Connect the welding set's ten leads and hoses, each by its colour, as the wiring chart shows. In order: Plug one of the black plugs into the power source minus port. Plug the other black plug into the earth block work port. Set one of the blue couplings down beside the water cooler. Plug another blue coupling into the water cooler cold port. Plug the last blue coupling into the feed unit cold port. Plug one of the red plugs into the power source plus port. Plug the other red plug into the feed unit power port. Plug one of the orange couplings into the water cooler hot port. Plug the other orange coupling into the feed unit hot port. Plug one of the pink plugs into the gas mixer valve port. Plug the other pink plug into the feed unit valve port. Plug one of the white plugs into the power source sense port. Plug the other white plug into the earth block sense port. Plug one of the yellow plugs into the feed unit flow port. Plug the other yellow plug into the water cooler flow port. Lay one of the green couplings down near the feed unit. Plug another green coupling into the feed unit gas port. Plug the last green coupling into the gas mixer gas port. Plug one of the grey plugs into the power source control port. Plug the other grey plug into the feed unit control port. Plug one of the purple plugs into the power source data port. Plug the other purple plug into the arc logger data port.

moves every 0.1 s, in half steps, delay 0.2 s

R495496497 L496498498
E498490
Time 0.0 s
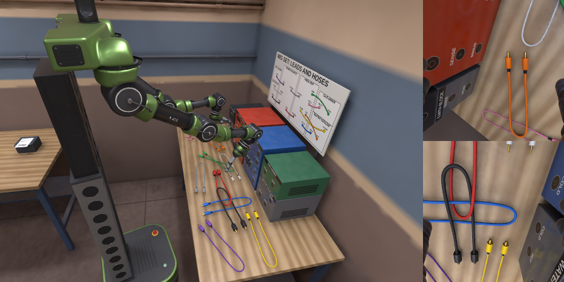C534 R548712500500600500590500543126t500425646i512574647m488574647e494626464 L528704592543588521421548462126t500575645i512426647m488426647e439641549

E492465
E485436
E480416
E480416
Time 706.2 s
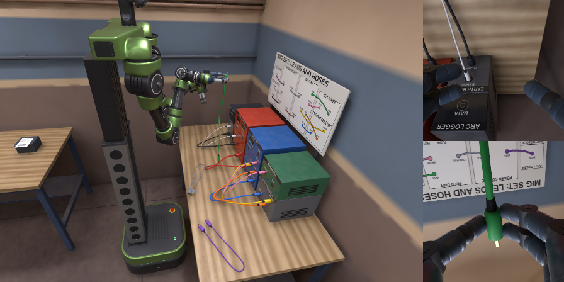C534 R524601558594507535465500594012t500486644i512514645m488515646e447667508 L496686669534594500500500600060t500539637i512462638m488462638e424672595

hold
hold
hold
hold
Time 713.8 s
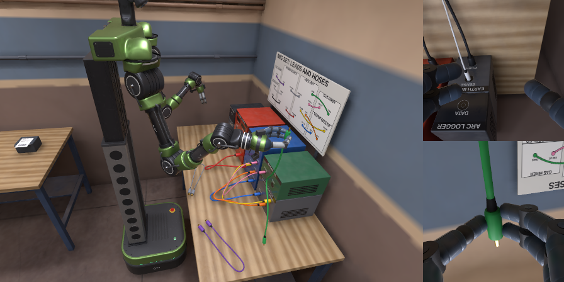C534 R572608423593502537463501593012t500486644i512514645m488515646e463667454 L496686669534594500500500600060t500539637i512462638m488462638e424672595

hold
hold
hold
hold
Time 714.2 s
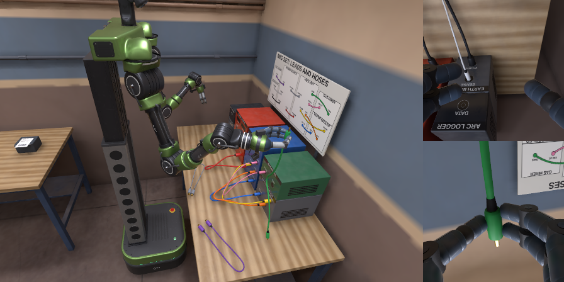C534 R572608423593502537463501593012t500486644i512514645m488515646e463667454 L496686669534594500500500600060t500539637i512462638m488462638e424672595

hold
hold
hold
hold
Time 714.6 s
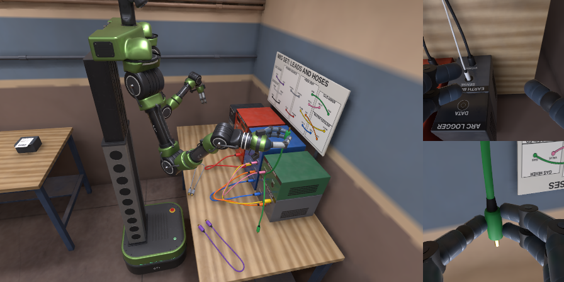C534 R572608423593502537463500593012t500486644i512514645m488515646e463667454 L496686669534594500500500600060t500539637i512462638m488462638e424672595

hold
hold
hold
hold
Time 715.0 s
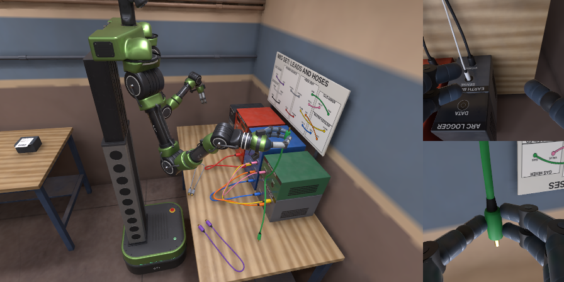C534 R572608423593502537463501593012t500486644i512514645m488515646e463667454 L496686669534594500500500600060t500539637i512462638m488462638e424672595

hold
hold
hold
hold
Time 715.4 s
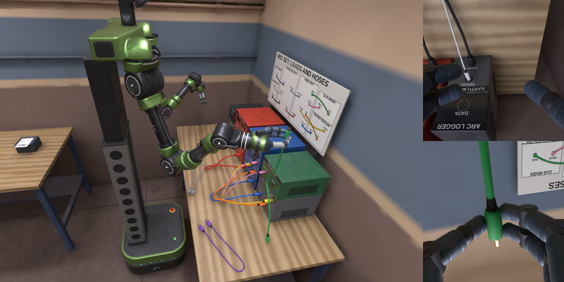C534 R572608423593502537463501593012t500486644i512514645m488515646e463667454 L496686669534594500500500600060t500539637i512462638m488462638e424672595

hold
hold
hold
hold
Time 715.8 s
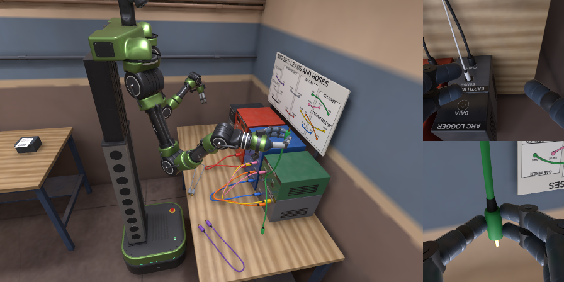C534 R572608423593502537463501593012t500486644i512514645m488515646e463667454 L496686669534594500500500600060t500539637i512462638m488462638e424672595

hold
hold
hold
hold
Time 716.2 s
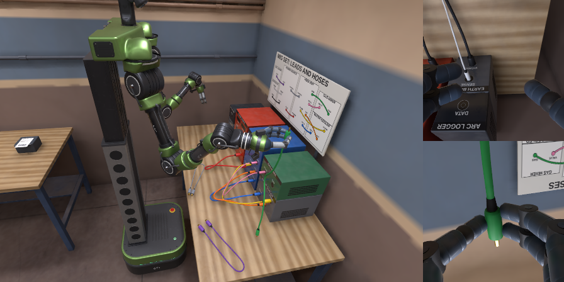C534 R572608423593502537463500593012t500486644i512514645m488515646e463667454 L496686669534594500500500600060t500539637i512462638m488462638e424672595

hold
hold
hold
hold
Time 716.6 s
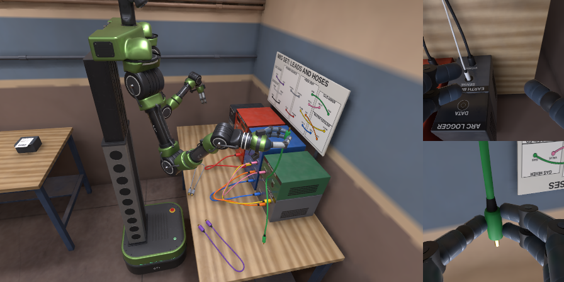C534 R572608423593502537463501593012t500486644i512514645m488515646e463667454 L496686669534594500500500600060t500539637i512462638m488462638e424672595

hold
hold
hold
hold
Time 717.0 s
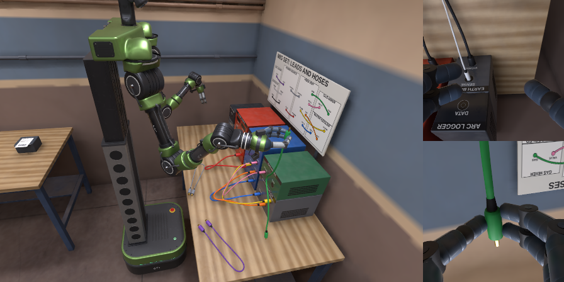C534 R572608423593502537463501593012t500486644i512514645m488515646e463667454 L496686669534594500500500600060t500539637i512462638m488462638e424672595

hold
hold
hold
hold
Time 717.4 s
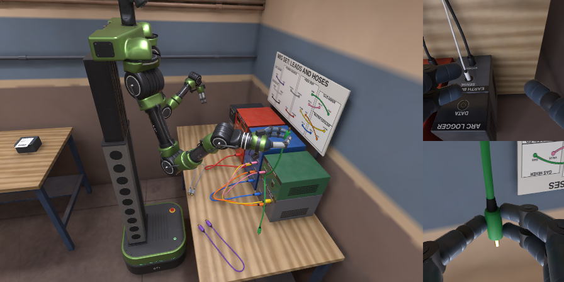C534 R572608423593502537463501593012t500486644i512514645m488515646e463667454 L496686669534594500500500600060t500539637i512462638m488462638e424672595

hold
R496508500
R494520500500500502500t500511495i500491497m500491497
R490544500
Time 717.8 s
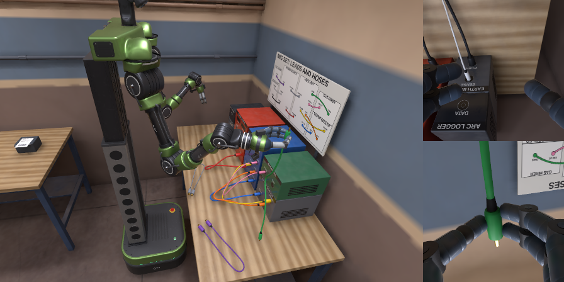C534 R572608423593502537463501593012t500486644i512514645m488515646e463667454 L496686669534594500500500600060t500539637i512462638m488462638e424672595

R486564501500500504500
R476586507498500508500
R465598516497500512500
R455602526493502518500
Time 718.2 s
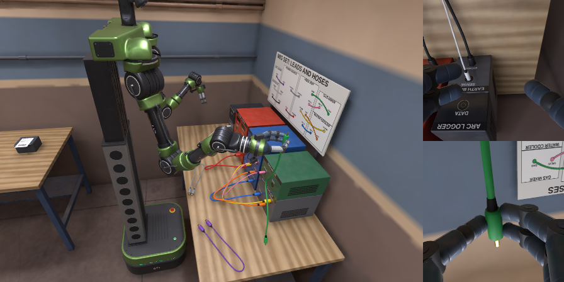C534 R571615423593503537463500593011t500486644i512514646m488515646e457670457 L496686669534594500500500600060t500539637i512462638m488462638e424672595

R447600536491504522500
R446596548489506526500
R446592558489506528500
R451588568489508530500
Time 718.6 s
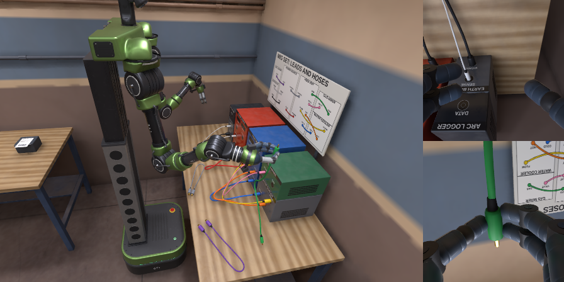C534 R564632427593514535464500593011t500486644i512515646m488515646e446673466 L496686669534594500500500600060t500539637i512462638m488462638e424672595

R455582576489508530500
R460576584489510530500
R462570590491510530500
R466568594491510530500
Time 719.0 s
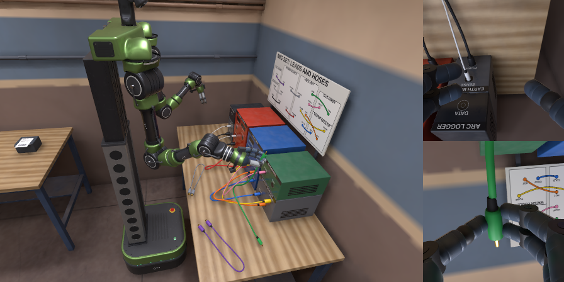C534 R557646438590531530469500595011t500486644i512515646m488515646e434674474 L496686669534594500500500600060t500539637i512462638m488462638e424672595

R468566595491510530500
R472564597491510532500
R476564597491510532500
R480562599491508534500
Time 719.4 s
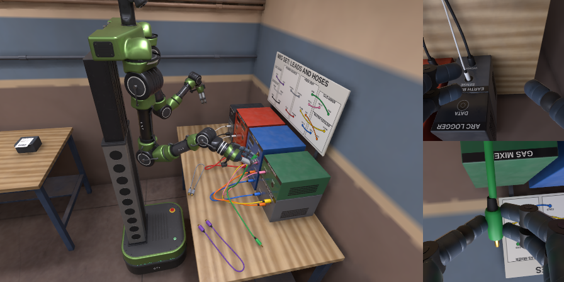C534 R551658453585547523475500597011t500486644i512515646m488515646e425674476 L496686669534594500500500600060t500539637i512462638m488462638e424672595

R486560601492506536500
R492558604494504536500
R496558606494502538500t500510496i500489496
R500558606494502538500
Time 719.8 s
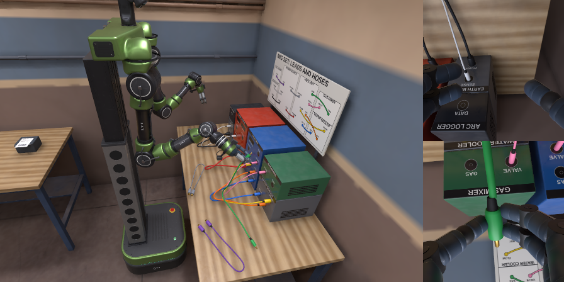C534 R548669469576563516479500598011t500486644i512515646m488515646e427674473 L496686669534594500500500600060t500539637i512462638m488462638e424672595

R504558606492502540500
R510558604492500542500
R516556599492500542500
R526552591492500544500
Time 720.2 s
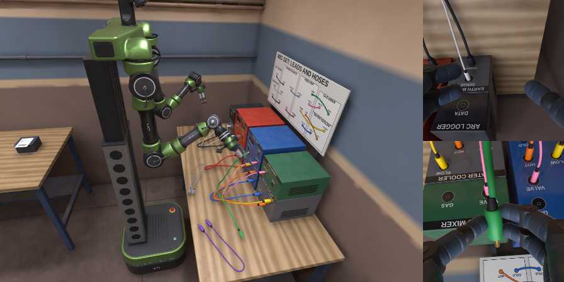C534 R549679486561578512481500598011t500486644i512514646m488515646e439674476 L496686669534594500500500600060t500539637i512462638m488462638e424672595

R535548581492500544500
R547544568494500544500
R556540558494500544500
R558534546494498540500
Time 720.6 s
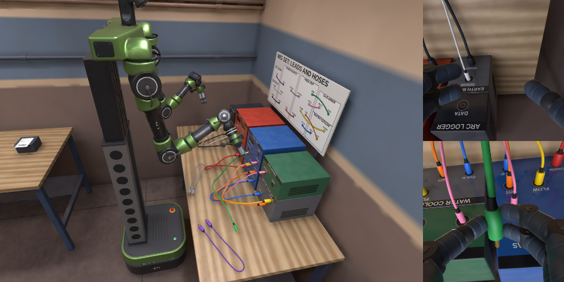C534 R553688501540591507481500598011t500486644i512514646m488515646e456671484 L496686669534594500500500600060t500539637i512462638m488462638e424672595

R554528538494498536500
R539520526495498528500
R527512517497500520500
R512506507
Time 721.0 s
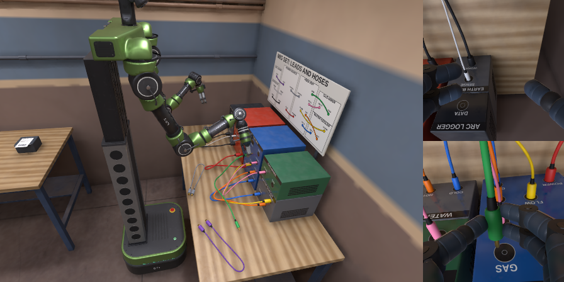C534 R562694508519598504480500598011t500486644i512514646m488515646e473664491 L496686669534594500500500600060t500539637i512462638m488462638e424672595

hold
R500500500
hold
hold
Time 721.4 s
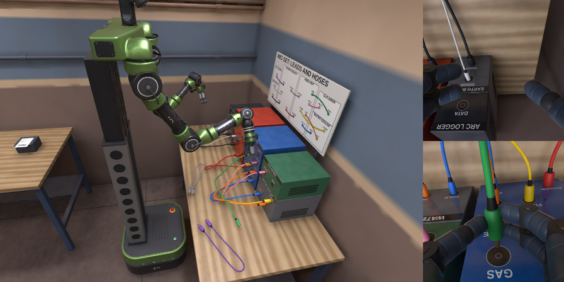C534 R564696510513599503481500598011t500486644i512514646m488515646e477662492 L496686669534594500500500600060t500539637i512462638m488462638e424673595

hold
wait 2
R500500496t500509497
hold
hold
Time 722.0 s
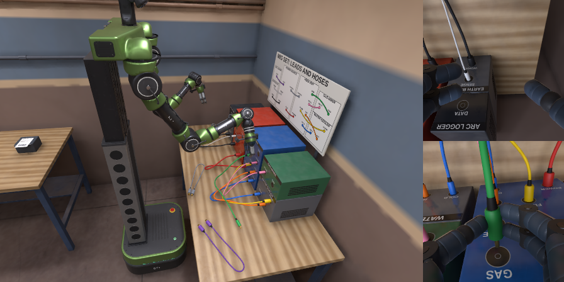C534 R564696510513599503481500598011t500486644i512514646m488515646e477662492 L496686669534594500500500600060t500539637i512462638m488462638e424673595

hold
hold
R506496500500500504500
R512496501498500508500
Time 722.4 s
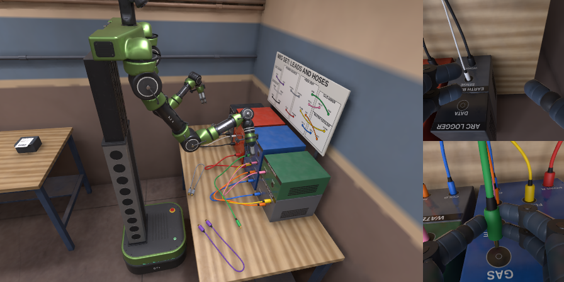C534 R564696510513599503481500598011t500486644i512514646m488514646e477662492 L496686669534594500500500600060t500539637i512462638m488462638e424673595

R518494503498502510500
R518496503498502510500
hold
hold
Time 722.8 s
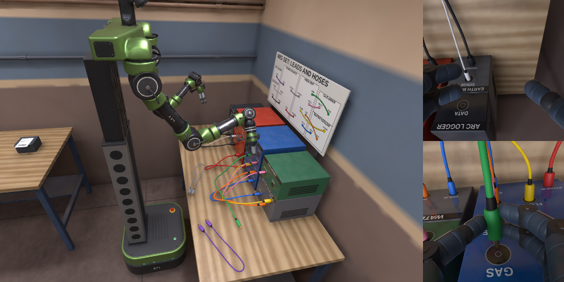C534 R566696511509600502481500598011t500486644i512514646m488514646e481659494 L496686669534594500500500600060t500539637i512462638m488462638e424673595

R500496498500500502500
hold
hold
hold
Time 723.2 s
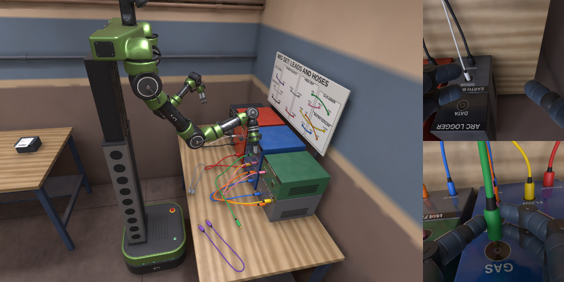C534 R568695511506600502481499598011t500486644i512514646m488514646e483658494 L496686669534594500500500600060t500539637i512462638m488462638e424673595

hold
R500502498
R502502498
R502502498
R502500500
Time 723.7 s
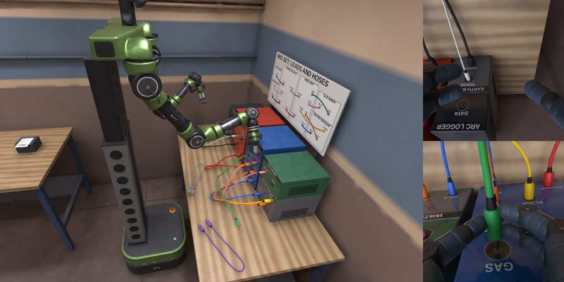C534 R568696511506600502481499598011t500486644i512514646m488514646e483658494 L496686669534594500500500600060t500539637i512462638m488462638e424673595

R504500500
hold
R504498500
R504498498
